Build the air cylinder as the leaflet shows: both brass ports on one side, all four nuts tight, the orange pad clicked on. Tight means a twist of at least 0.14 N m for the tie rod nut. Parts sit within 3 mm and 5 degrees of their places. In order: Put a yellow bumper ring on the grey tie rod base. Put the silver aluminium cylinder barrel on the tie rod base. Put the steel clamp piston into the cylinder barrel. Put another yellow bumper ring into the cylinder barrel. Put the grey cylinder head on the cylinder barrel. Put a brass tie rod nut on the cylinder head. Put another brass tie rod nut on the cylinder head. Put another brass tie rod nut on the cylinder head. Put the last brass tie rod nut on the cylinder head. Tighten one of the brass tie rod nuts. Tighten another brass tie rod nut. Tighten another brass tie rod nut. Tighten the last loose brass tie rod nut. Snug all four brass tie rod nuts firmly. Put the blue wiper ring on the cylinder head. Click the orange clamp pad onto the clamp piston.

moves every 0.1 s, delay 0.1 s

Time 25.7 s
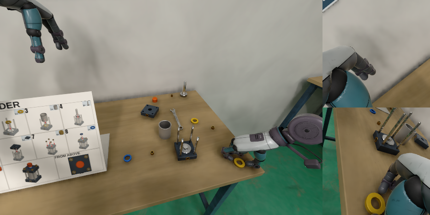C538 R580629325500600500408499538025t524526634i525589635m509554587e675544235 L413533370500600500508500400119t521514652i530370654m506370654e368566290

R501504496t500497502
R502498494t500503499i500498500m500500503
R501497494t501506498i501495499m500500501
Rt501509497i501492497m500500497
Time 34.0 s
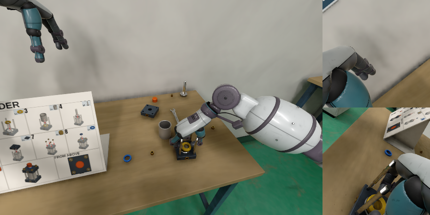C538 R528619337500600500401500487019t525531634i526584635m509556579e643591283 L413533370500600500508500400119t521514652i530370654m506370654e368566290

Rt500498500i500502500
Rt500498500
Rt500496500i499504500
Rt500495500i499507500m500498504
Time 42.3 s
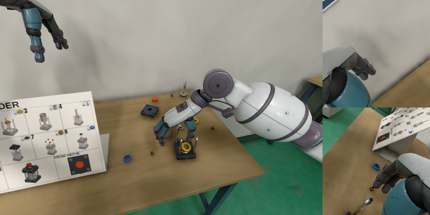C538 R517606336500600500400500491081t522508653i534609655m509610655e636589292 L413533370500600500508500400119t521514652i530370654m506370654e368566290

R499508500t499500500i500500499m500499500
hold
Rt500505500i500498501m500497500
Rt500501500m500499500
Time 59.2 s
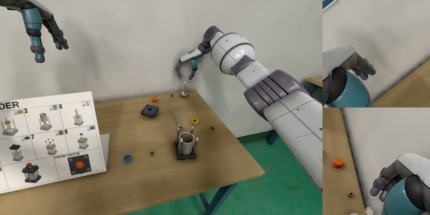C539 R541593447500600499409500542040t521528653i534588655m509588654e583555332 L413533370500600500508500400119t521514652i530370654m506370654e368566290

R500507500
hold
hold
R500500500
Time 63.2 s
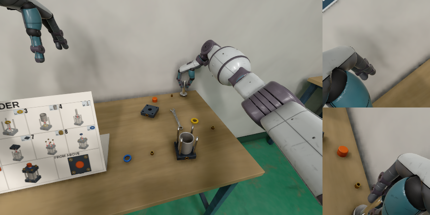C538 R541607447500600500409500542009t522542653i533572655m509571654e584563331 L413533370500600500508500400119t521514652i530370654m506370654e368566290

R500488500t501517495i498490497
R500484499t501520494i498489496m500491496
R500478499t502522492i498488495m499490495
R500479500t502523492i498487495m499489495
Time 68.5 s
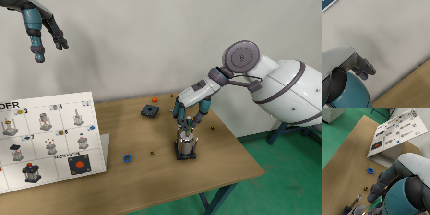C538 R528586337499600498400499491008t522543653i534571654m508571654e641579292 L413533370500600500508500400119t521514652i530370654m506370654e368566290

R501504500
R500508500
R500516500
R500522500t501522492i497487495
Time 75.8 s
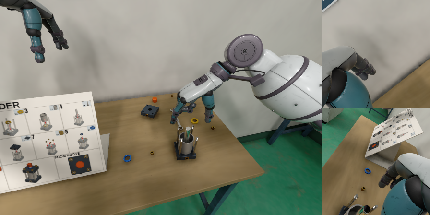C538 R529583340499600498400499494070t521496653i521617655m509554593e641578293 L413533370500600500508500400119t521514652i530370654m506370654e368566290

R516525539500512499500t500511500i500490499
R518527542501513499500t500509499i500489493
R519527544501514499500t501510495i502489488
R519527545502515499500t501511487i501495492
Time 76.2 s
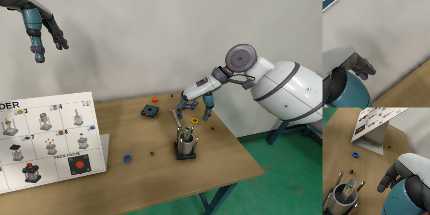C538 R535592355499600498400500509049t521509653i521603652m509554593e641580291 L413533370500600500508500400119t521514652i530370654m506370654e368566290

R519528545502515500500t500504493i501498494e500504498
R518528543502514500500t500501496
R517525540502512499500t500501498i500499500
R514523534502511499500t498502496i500500499
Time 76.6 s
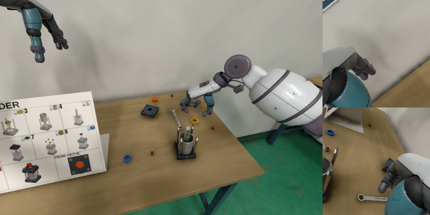C538 R543603373499600498404500529037t522518644i523596642m509554593e641582290 L413533370500600500508500400119t521514652i530370654m506370654e368566290

R510524525501508500500t501501496
R506525515501505500500t501500498i500500499
R503520507
R501513502
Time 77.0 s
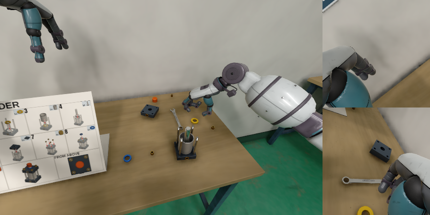C538 R547613384499600499408500540035t523520640i523596641m509554593e639586290 L413533370500600500508500400119t521514652i530370654m506370654e368566290

R500506500501501500500
R500502500
hold
hold
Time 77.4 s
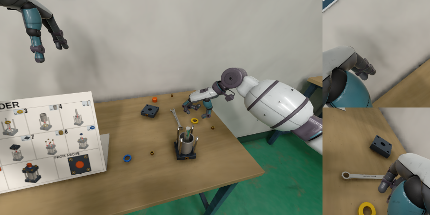C538 R547617384500600500409500541035t523520640i523596642m509554593e639587289 L413533370500600500508500400119t521514652i530370654m506370654e368566290

R500507500t501502497i501498497
R500514499500500499500t500502500i500498500
R500521499t500505499i500495499m500500498
R500523500t500501499i500500499m499500500
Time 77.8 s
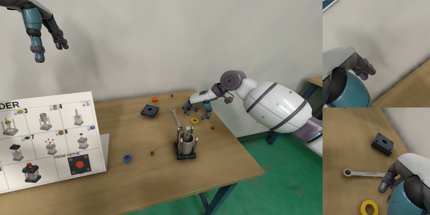C538 R548619384500600500409500541033t523521638i524595640m509554593e639588289 L413533370500600500508500400119t521514652i530370654m506370654e368566290

R500521500t500503499i500497498m500500499
R500514500t501505499i501495498m500500496
R500506500t500499498i500501498m500500501
Rt501499500i500502500m500500501
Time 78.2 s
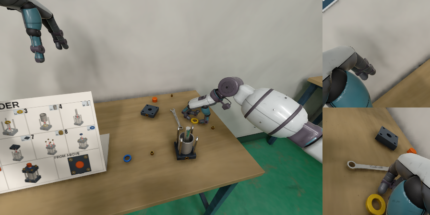C538 R548627384500600500409500541026t523526637i524590638m509554590e639591288 L413533370500600500508500400119t521514652i530370654m506370654e368566290

Rt501500499i500500499m500500499
Rm500500496
Ri500499499
R500500499t500503499i500497499m500500496
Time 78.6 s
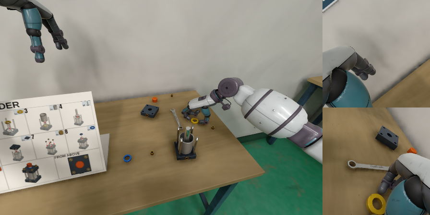C538 R548627384500600500409500541027t524525636i524591637m509554589e639591287 L413533370500600500508500400119t521514652i530370654m506370654e368566290

R500499498t500505498i500496498m500500496
Rt500507496i501494497m500500496
Rt500507496i501493497m500500496
Rt500498499i500499500m500500509
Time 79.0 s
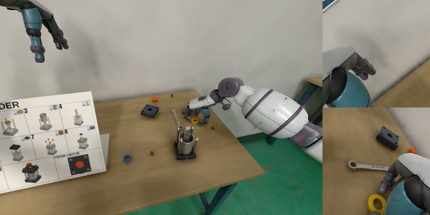C538 R548627384500600500409500541019t524531633i525585634m509554584e639591287 L413533370500600500508500400119t521514652i530370654m506370654e368566290

Rt500498500m500500509
Rt500501500i500497500m500501505
Rm500501497
Rt500504499i500496499m500500496
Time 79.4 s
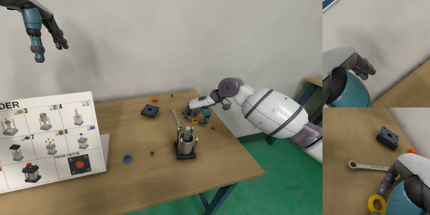C538 R548627384500600500409500541019t524530633i526584634m509554591e639591287 L413533370500600500508500400119t521514652i530370654m506370654e368566290

Rt501504499i501495499m500500496
Rt501505499m500500496
R500500500t501506498i501494499m500500496
R500498500t500507498m500500496
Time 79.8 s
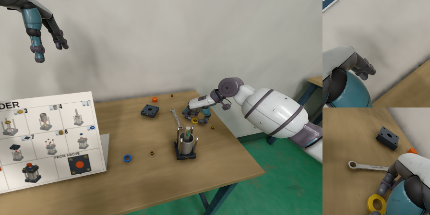C538 R548627384500600500409500541019t524530634i526584635m509555586e639591287 L413533370500600500508500400119t521514652i530370654m506370654e368566290

R500496500i501492498m500500496e502495501
R500491501
R500487500t501508497m500501497
R500482500
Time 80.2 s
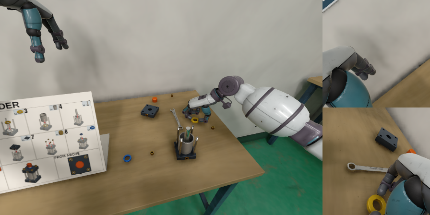C538 R548625384501600500409501541018t524531634i526584636m509555581e639590288 L413533370500600500508500400119t521514652i530370654m506370654e368566290

R500481500
R500484501
R500490500
R500495500
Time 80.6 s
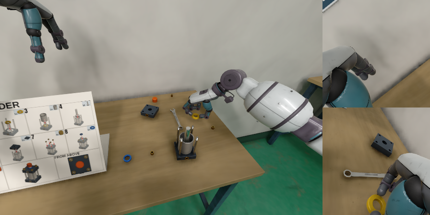C538 R548618384500600500409500541019t524531634i526584636m509556579e640587289 L413533370500600500508500400119t521514652i530370654m506370654e368566290

hold
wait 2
R500493500
R500485500
R499470499
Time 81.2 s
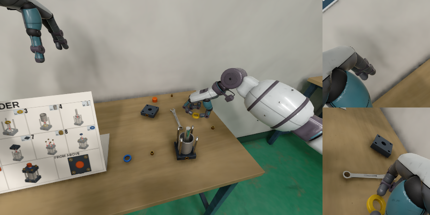C538 R548617384500600500409500541019t524531634i526584636m509556579e640587289 L413533370500600500508500400119t521514652i530370654m506370654e368566290

R498460496500499500500
R495453489500496500500
R491456480500493500500e503483506
R486466468500489500500
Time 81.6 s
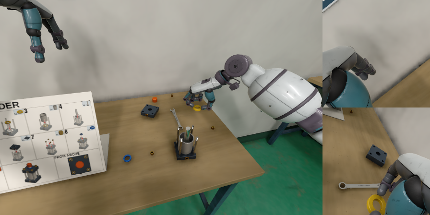C538 R547602382500600500408500539019t524531634i525584636m509556579e640582292 L413533370500600500508500400119t521514652i530370654m506370654e368566290

R482477458499486500500
R479486451499484500500
R479489450499484501500
R479491451499484501500
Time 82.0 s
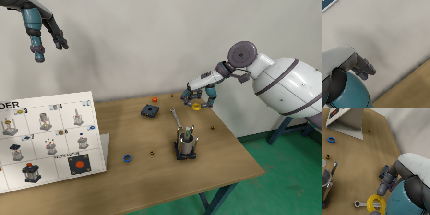C538 R540590366501600501403501522019t524531634i525584636m509556579e641578292 L413533370500600500508500400119t521514652i530370654m506370654e368566290

R480491453498485500500
R482492458498486500500e497499503
R484494465499488500500e498498503
R487497473499491501500
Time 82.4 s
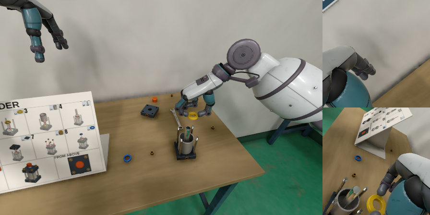C538 R532587347501600501400501502019t524531634i525584636m509556579e641579292 L413533370500600500508500400119t521514652i530370654m506370654e368566290

R491501479499493501500
R495505488
R498508495499498500500
R499506499
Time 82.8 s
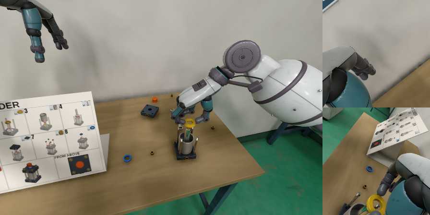C538 R528587338500600501400500491019t524531634i525584636m509556579e641579292 L413533370500600500508500400119t521514652i530370654m506370654e368566290

hold
hold
hold
R502502499
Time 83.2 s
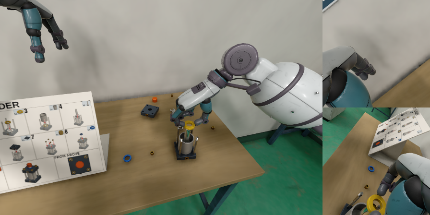C538 R528588338500600500400500491019t524531634i525584636m509556579e641580292 L413533370500600500508500400119t521514652i530370654m506370654e368566290

R503505498
R501506499
R498506501
R495507502
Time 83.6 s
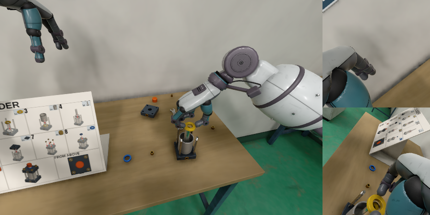C538 R528590338500600500400500491019t524531634i525584636m509556579e642580291 L413533370500600500508500400119t521514652i530370654m506370654e368566290

R495507502
R497505501
R500503500
R502502499
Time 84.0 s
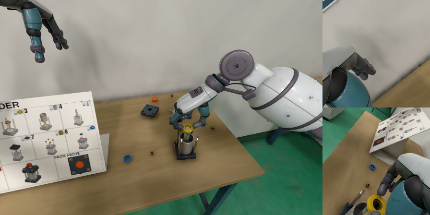C538 R527592338500600500400500491019t524531634i525584636m509556579e641582291 L413533370500600500508500400119t521514652i530370654m506370654e368566290

R503503499
R502507499
R500513500
R500519500
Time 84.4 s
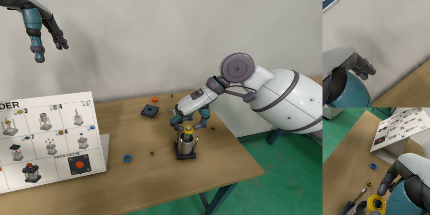C538 R528594338500600500400500491019t524531634i525584636m509556579e641582290 L413533370500600500508500400119t521514652i530370654m506370654e368566290

R500522500
R500518500
R500512500t500507497
R500506500
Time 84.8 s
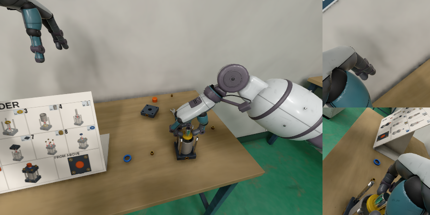C538 R527602338500600500400500491019t525531634i526584636m509556578e642585287 L413533370500600500508500400119t521514652i530370654m506370654e368566290

hold
Rt499506498i501493497
Rt500505498i501494497
Rt500503499i501495498
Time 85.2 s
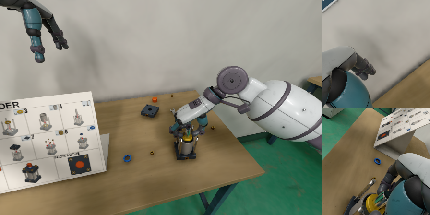C538 R527603338500600500400500491018t524531634i526584636m509556578e642586287 L413533370500600500508500400119t521514652i530370654m506370654e368566290

Rt500501500i500498500
Rt500499500i500501500
hold
Rt500498500i500502500
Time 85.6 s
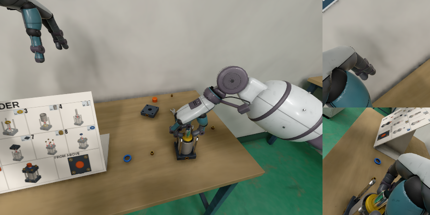C538 R527603338500600500400500491019t524531634i526584636m509556579e642586287 L413533370500600500508500400119t521514652i530370654m506370654e368566290

Ri500502500
Rt500497500i499504500
Rt500494500i499507500m500499503
Rt500496500m500497507
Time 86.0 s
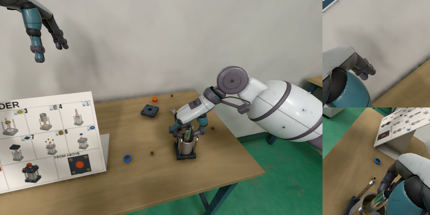C538 R527603338500600500400500491023t524528634i525587636m509556579e642586287 L413533370500600500508500400119t521514652i530370654m506370654e368566290

Rm500499511
hold
Ri500500499m500501508
Rm500502509
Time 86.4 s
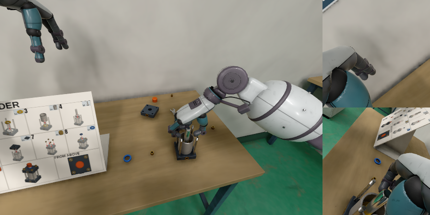C538 R527603338500600500400500491028t524525634i524592636m509554590e642586287 L413533370500600500508500400119t521514652i530370654m506370654e368566290

Rm500502509
hold
Rm500501504
Rm500502501
R500500500
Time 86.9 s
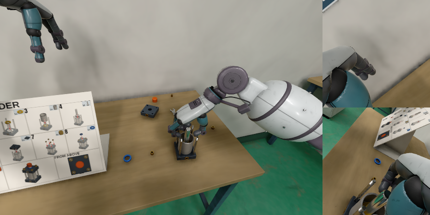C538 R527603338500600500400500491029t524525634i525592635m509556599e642586287 L413533370500600500508500400119t521514652i530370654m506370654e368566290

R500495500m499501499
R500488501m499500499
R500476501m500499499
R500469500m500499498
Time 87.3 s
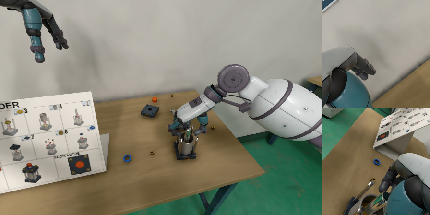C538 R527601338500600500400500491030t524525634i525592635m508557599e642585287 L413533370500600500508500400119t521514652i530370654m506370654e368566290

R499468499m500499497
R499472500m500498495e497487510
R500480500
R501488500
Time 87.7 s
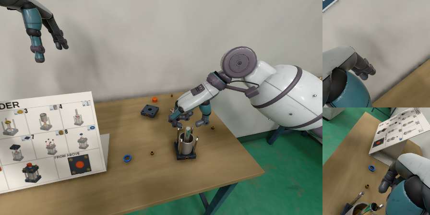C538 R527589338500600500400500491029t524525634i525592635m508556595e641581292 L413533370500600500508500400119t521514652i530370654m506370654e368566290

R500495500
hold
hold
hold
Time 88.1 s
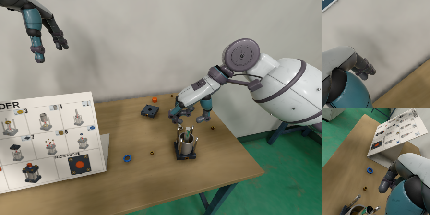C538 R527585338500600500400500491028t524525634i525592635m508554593e640579293 L413533370500600500508500400119t521514652i530370654m506370654e368566290

Rt500500501i500501503m500500501
Rt501494509i500509512m500501513
Rt501481518i503523519m499518541
Rt499470517i504531514m499545555
Rt500469508i506525505m501571543
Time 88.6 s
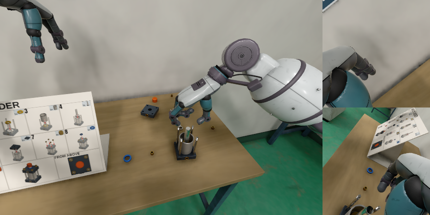C538 R527585338500600500400500491042t525517644i525604648m508556611e640579293 L413533370500600500508500400119t521514652i530370654m506370654e368566290

Rt497481500i507513500m502549520
Ri505504500m502528502
Rt498497499i503501500m501513499
hold
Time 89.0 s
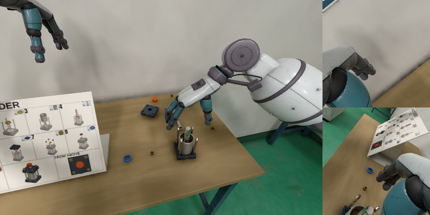C538 R527585338500600500400500491118t522488652i533630654m509621655e640579293 L413533370500600500508500400119t521514652i530370654m506370654e368566290

Rm500505500
hold
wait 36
R500494501
R499490502t500508501i500499500m500497500
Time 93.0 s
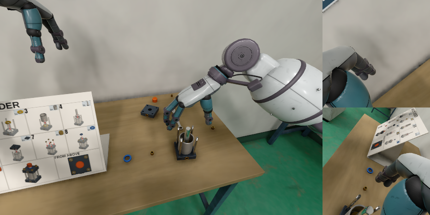C538 R527585338500600500400500491119t522486652i533628654m509630654e640579293 L413533370500600500508500400119t521514652i530370654m506370654e368566290

R495492509500502500500t500511501i500495500m500494500
R489500517500504500500t500510501i500493500m500491500
R481508529500506500500t499506501i501495499m500494501
R475514538500508500500m500494500
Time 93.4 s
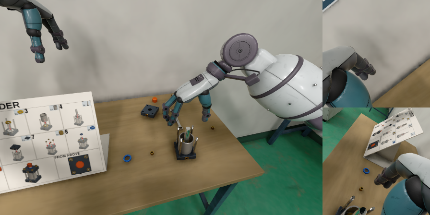C538 R525583341500600500400500493106t522496653i533620656m509624654e637579296 L413533370500600500508500400119t521514652i530370654m506370654e368566290

R472517544500509500500i500501499m500495500
R470517546500510500500t500501500m500501500
R470517546501510500500t500505500i500499500m500500501e470504521
R470517546502510500500t501500500i500499500m500499500
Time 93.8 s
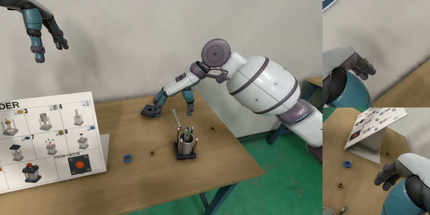C538 R515589358500600498400500505099t521499654i533619655m509618654e626582305 L413533370500600500508500400119t521514652i530370654m506370654e368566290

R470518547502510500500t501500500m500498500
R470518547501511500500t500497500m500498500
R470518547501511500500m500499500
R470518546502510500500
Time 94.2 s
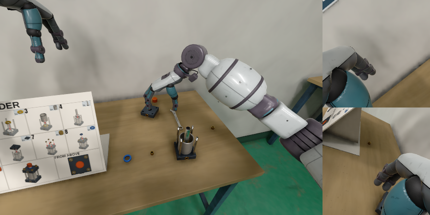C538 R503596377500600498402501520098t522500654i534618655m509618655e612583314 L413533370500600500508500400119t521514652i530370654m506370654e368566290

R471517544502509500500
R474516540502509500500e469498514
R480519531502507500500
R487522520502505500500
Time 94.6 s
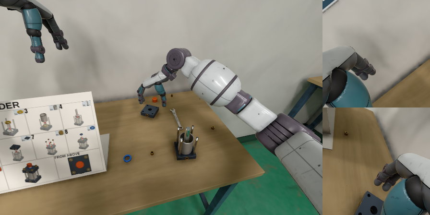C538 R492602393500600498405501531099t521498654i534618655m509617655e597584321 L413533370500600500508500400119t521514652i530370654m506370654e368566290

R494519510
R499514504
hold
R500503500
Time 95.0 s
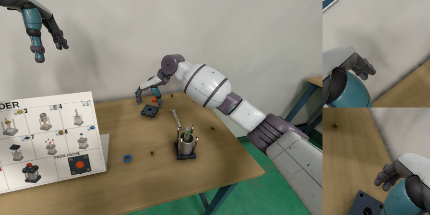C538 R487610401500600499407501537099t521498654i534618655m509617655e593586321 L413533370500600500508500400119t521514652i530370654m506370654e368566290

hold
hold
R500507500i500499500m500498500
R500514500t500501500i500500499m500500499
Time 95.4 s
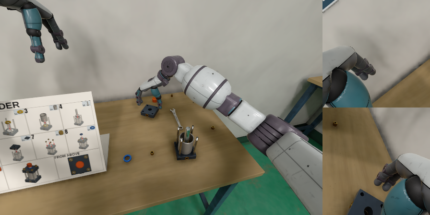C538 R487611401500600500407500537099t521498654i534618655m509617655e593586321 L413533370500600500508500400119t521514652i530370654m506370654e368566290

R499521500t500503500i500499500m500498500
R499522500t500500499
R500520500t500502499i500497500m500498500
R500514500t500503500i500496500m500498500
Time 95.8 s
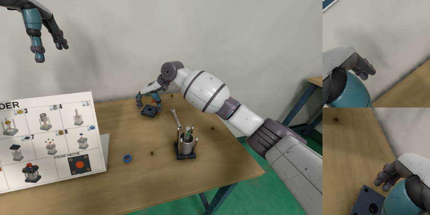C538 R487618401500600500407500537095t521500653i533617655m509615654e592589320 L413533370500600500508500400119t521514652i530370654m506370654e368566290

R500506500t500502500i500499500m500499500
hold
hold
hold
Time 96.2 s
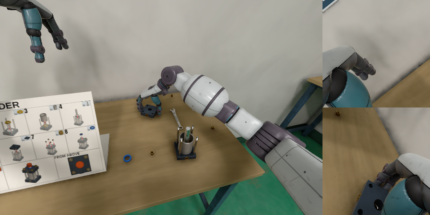C538 R487622401500600500407500537092t522502653i533615655m509614654e592591319 L413533370500600500508500400119t521514652i530370654m506370654e368566290

Rt500505500i500497500m500496500
Rt500508500i500493500m500493500
Rt500511500i500490500m500490500
Rt500511500i500489500m500490500
Rt500505500i500489500m500494500
